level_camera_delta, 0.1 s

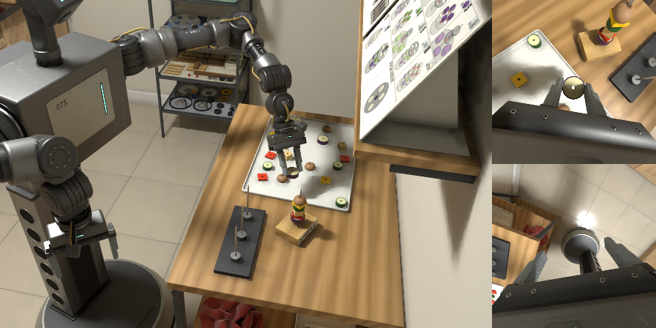R -323 830 667, 0 100 0, -89 0 -45, 110. L 171 953 1141, 23 84 -50, -91 0 -41, 39. Base. Camera 1053, 2 63 77, 100 -3 0

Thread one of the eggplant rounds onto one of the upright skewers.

R500500500 L467476455500486500461 B500500500
